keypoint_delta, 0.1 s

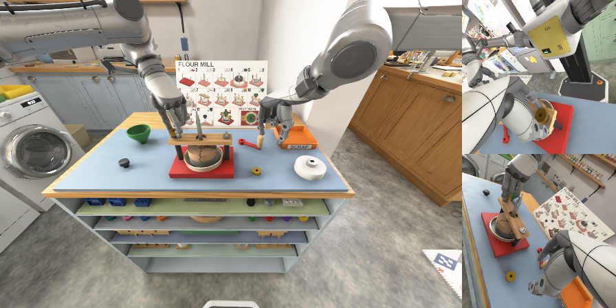R 107 227 357, 0 100 0, -56 0 83, 27, tips 14 20 134, 16 81 136, 7 47 80, -11 43 71. L -169 233 396, 0 100 0, -74 0 67, 23, tips 14 -24 134, 17 -78 136, 7 -46 79, -11 -43 71. Camera 381, 0 63 77, 100 0 0

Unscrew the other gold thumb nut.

R500500500502501496497501503t500500500i500500500m500500500r500500499 L500500500503500497496500503t500499500i500501500m500500500r500500500
